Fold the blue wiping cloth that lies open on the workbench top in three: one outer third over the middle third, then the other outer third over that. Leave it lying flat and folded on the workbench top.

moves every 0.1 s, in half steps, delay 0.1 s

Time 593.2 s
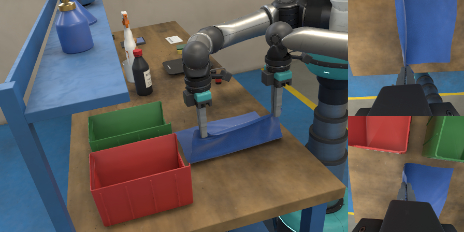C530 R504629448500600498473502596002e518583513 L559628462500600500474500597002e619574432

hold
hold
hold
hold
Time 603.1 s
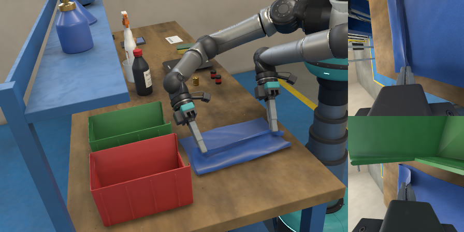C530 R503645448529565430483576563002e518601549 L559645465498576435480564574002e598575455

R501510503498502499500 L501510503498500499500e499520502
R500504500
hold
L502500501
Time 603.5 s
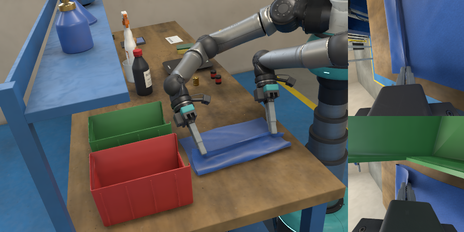C530 R503647448528564429483577562002e518601550 L558647466498575434480564574002e598579455

hold
R500500500497500501500 L502500496498500499500
R500500500494500499500 L502500492496500498500
R500500500492500498500 L501500489496500500500
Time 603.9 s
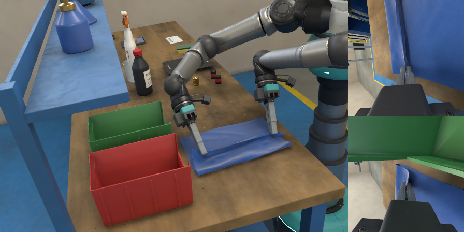C530 R503647448528564428483577562002e518601550 L558647465498575434480565574002e598579455

R500500500495500497500 L501498489496500500500
R500500500496500498500
L501500498
hold
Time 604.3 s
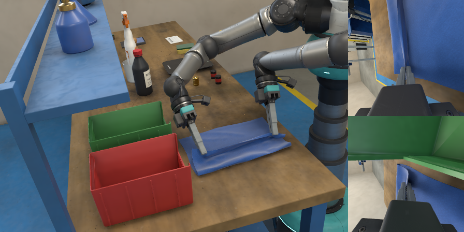C530 R503647448529560426484580558002e519602551 L559647463498573432480567572002e599579455

hold
R500500500500500500515 L500500500500500500507
R500500500500500500508
hold
hold
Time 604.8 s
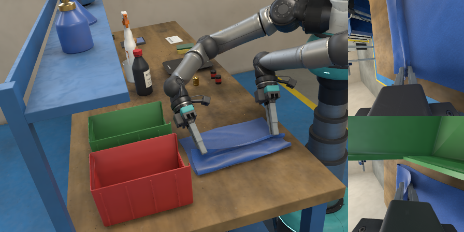C530 R503647448529560426484580558012e519602551 L559647463498573432480567572008e599579455

hold
R500498500 L500498500
hold
hold
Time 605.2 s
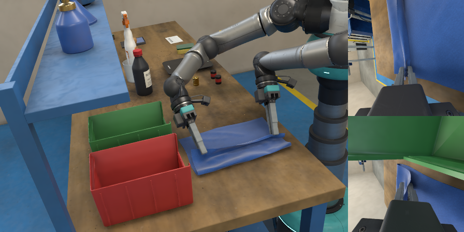C530 R503647448529560426484580558010e519602551 L559647464498573432480567572008e599579455

hold
R500498500505502503512 L498498499507498499513
R500498500512504508500 L496494498514496498500
R500496500517506510500 L496492498518494499500
R500498500521508512500 L496492498522494499500
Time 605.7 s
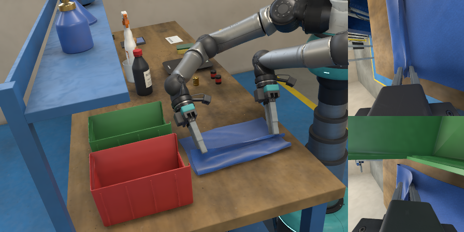C530 R503646448528563427483578560017e518601551 L558646463499575434480564574016e599578453

R499498502524508515500 L496494498525494498500
R500498500526506516500 L495496497528494497500
R500500500527506517500 L495498497530496496500
R500502500528506515500 L495500497532496497500
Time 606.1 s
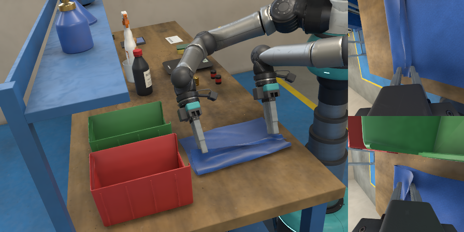C530 R503646448516578439479563575022e517597549 L557645463504587450477549584021e603578448

R500502500529506518500 L497502496532496497500
R502502501529504518500 L497500496533496495500
R502502501527504517500 L497500496533496495500
R500502500528504515500 L497500496531496495500
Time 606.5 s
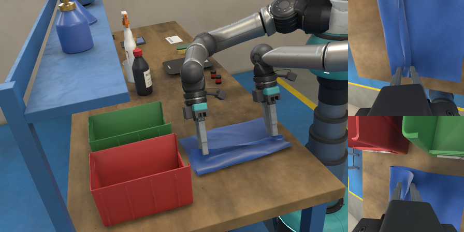C530 R503646448503590456475543587022e516596541 L557645462507596473475528593021e608579442

R501502498526502514500 L497500496529498496500
R501500498524502515500 L497500496526498497500
R502500501520502514500 L500502496524498496500
R502500501515502509500 L499500497520500496500
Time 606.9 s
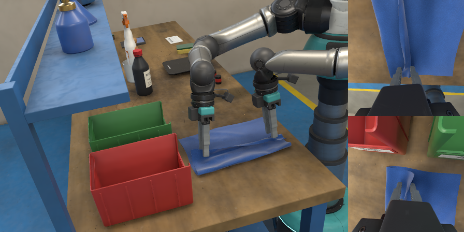C530 R503646448491596474474523594022e516596530 L556645462511599494474508596021e611582439

R500500500509500504500 L499500497510500498500
R501500498504500502500
hold
L500500500500500500500
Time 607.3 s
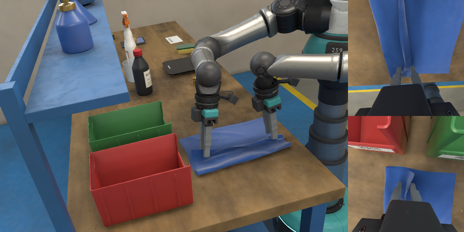C530 R504646448487597482474514595022e516595526 L556645461513599503474500596021e612584438

hold
hold
R499502502502500501500 L500506500
R499504502504500502500 L498510499
R497506501504500500500 L496514498502500501500
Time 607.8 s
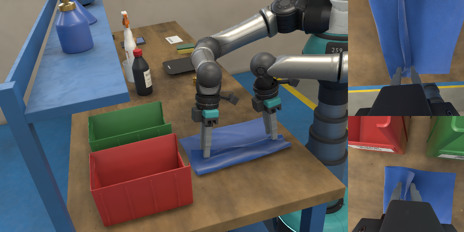C530 R504647448486598483474513596022e516595526 L556646461513599504474500596021e612584438

R497506501504500500500 L496516498
R500506500505500503500 L496516498502500501500
R500504500 L498512499
R497502501502500501500 L500508500
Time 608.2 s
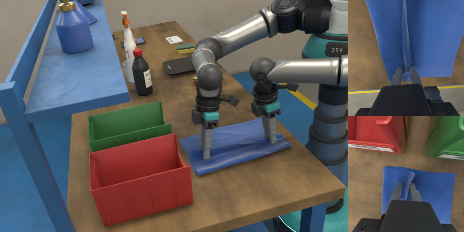C530 R503648448486598486474510596022e517596524 L555648461513599505474499596021e612586438

L500502500
R500500500
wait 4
L500502500
hold
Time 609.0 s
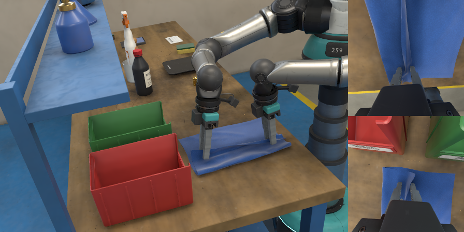C530 R503648449485598487474509596022e517596524 L555649461513599505474499596021e612586438

L500502500
L500502500
hold
hold
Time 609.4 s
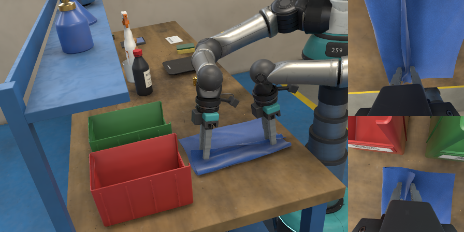C530 R503648449485598487474509596022e517596524 L555650461513599505474499596021e612586438

hold
L499500502500500500492
L497500505
hold
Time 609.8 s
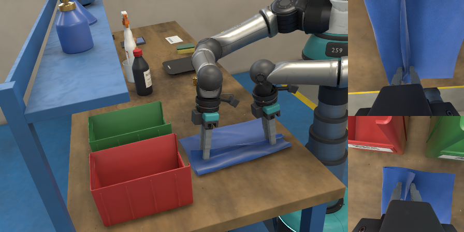C530 R503648449485598487474509596022e517596524 L555650461513599505474499596014e612586438

hold
hold
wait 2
L501502503500500500495
L499502506
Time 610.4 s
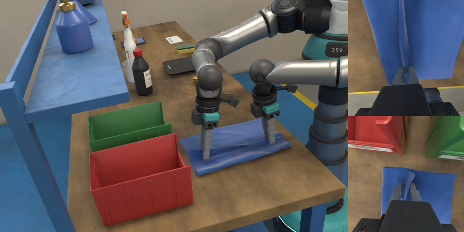C530 R503648449485598487474509596022e517596524 L555650461513599505474499596013e612586439

L497502505
L498502504
hold
hold
hold
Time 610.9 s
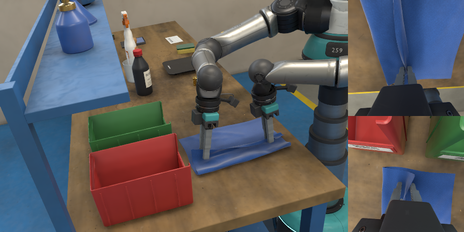C530 R503648449485598487474509596022e517596524 L555650462513599505474499596007e611587439

hold
R500500500500500500488
hold
hold
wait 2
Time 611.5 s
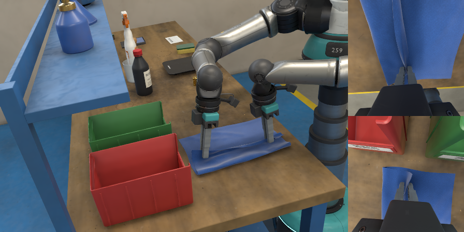C530 R503648449485598487474509596009e517596524 L555650462513599505474499596007e611587439

hold
R500500500500500500491 L500500500502500501495
L499500502
R500502500
L499502502501500498500
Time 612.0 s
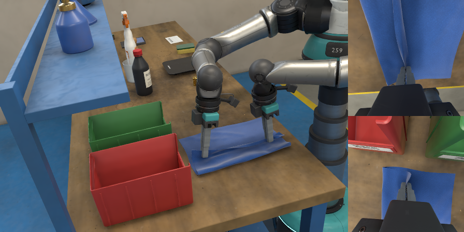C530 R503648449485598487474509596002e517596524 L554650463512599505474498596002e612587439

R500502500501500498500
hold
R500500500
hold
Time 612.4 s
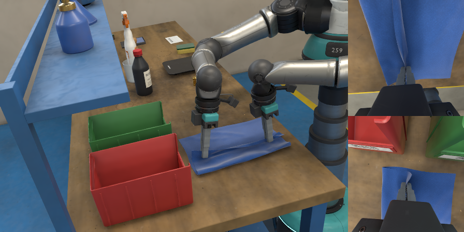C530 R503648449486598487474509596002e517596523 L554650463513599506474498596002e611587439

hold
R500494500500498496500 L499494502496500503500
R501486498499498488500 L499486502492500507500
R501480498499500484500 L500478500489500510500
R502478496497498483500 L500476500486500511500
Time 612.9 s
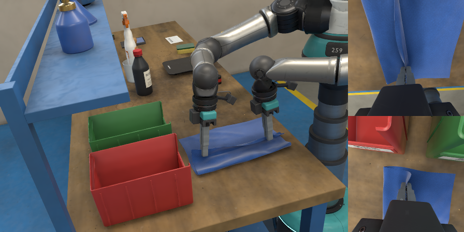C530 R503646449492599487473511596002e517595523 L554648463510600502474501597002e612586439

R503476493496496480500 L499476497484500510500
R503478493493498477500 L498476495482500511500
R503478488491498476500 L499476493481502513500
R501480487490496478500 L501478494480502515500
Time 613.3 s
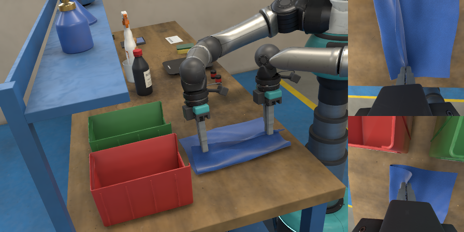C530 R504642447505599484474517595002e517594522 L554643463502600491474509596002e613581437

R502482486490494478500 L504480491481502513500
R504486486490494480500 L504482491482504511500
R504488486489496482500 L504486491482504509500
R503492488490498484500 L505488494485502508500
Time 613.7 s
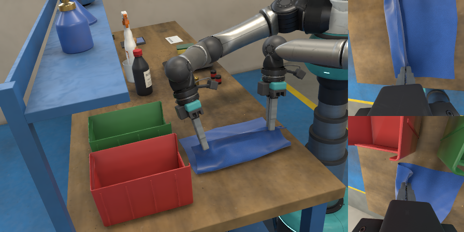C530 R505638444523594476474530592002e517593519 L555638461490597476475521594002e615577435

R501496494 L504494497491502505500
L501498498
L500500500500500500500
hold
hold
